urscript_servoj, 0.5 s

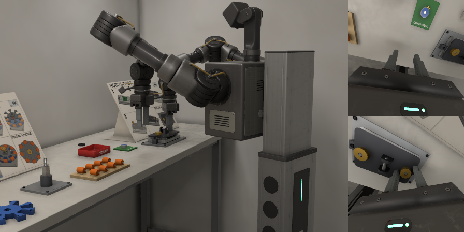R joints 112 -2 -114 89 -65 22 -57, 517 -6 57, 0 0 -100, 85 -53 0, 37. L joints 133 37 -122 135 -64 21 -155, 395 254 124, 0 0 -100, 37 -93 0, 42. Torso joints 649. Base. Camera -976 1394 430, 71 -68 -15, -69 -72 -1
servoj([1.9527, -0.0302, -1.9904, 1.5507, -1.1415, 0.3918, -0.9928]) # right
rq_move(168) # right
servoj([2.3224, 0.6463, -2.1265, 2.3585, -1.1163, 0.3649, -2.7042]) # left
rq_move(158) # left
set_torso([0.649])
set_base([0.000, 0.000, 0.0000])

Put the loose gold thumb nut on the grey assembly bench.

servoj([1.9058, -0.0181, -1.9131, 1.5297, -1.2342, 0.3535, 0.0152]) # right
servoj([2.3206, 0.6456, -2.1270, 2.3578, -1.1161, 0.3635, -2.7045]) # left
set_base([0.000, 0.000, -0.0005])
